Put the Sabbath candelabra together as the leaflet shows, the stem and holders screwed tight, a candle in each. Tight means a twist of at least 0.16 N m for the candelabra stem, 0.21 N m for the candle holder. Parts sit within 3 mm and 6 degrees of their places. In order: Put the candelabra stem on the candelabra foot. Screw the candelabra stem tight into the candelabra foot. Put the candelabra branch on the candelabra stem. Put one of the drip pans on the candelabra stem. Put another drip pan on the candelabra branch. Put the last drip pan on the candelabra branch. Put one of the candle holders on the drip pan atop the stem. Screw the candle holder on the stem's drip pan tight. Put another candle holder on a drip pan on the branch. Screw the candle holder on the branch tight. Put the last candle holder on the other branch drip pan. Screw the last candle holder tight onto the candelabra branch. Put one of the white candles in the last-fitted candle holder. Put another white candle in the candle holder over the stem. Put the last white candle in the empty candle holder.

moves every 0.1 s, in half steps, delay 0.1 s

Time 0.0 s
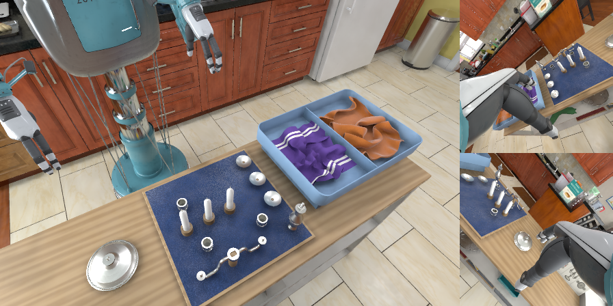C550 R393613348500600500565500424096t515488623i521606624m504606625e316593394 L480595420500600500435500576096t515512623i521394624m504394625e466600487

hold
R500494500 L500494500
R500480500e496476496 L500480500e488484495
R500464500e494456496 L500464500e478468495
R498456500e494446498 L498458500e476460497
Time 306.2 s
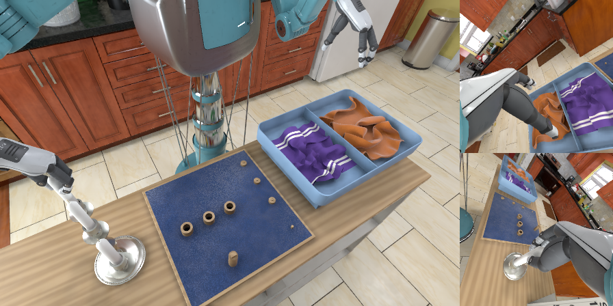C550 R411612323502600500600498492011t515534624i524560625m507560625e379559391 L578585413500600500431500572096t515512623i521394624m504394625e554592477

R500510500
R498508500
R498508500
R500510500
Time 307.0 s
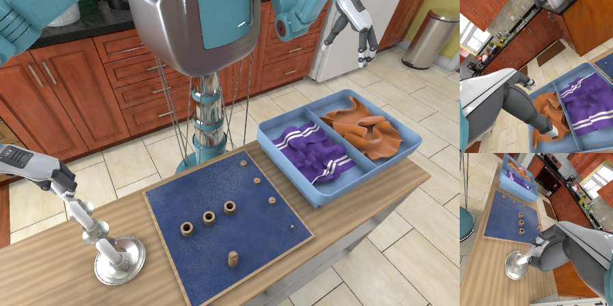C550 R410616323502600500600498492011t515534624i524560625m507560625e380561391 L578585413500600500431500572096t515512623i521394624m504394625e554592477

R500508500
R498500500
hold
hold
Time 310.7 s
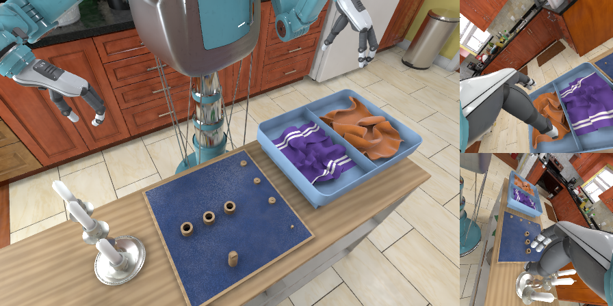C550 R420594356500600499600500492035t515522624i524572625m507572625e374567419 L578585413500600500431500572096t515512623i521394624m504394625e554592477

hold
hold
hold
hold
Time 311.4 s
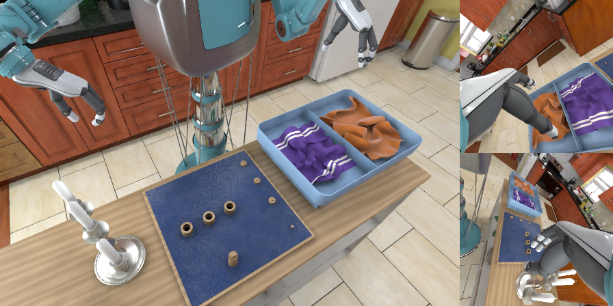C550 R420594356500600500600500492035t515522624i524572625m507572625e374567419 L578585413500600500431500572096t515512623i521394624m504394625e554592477

done
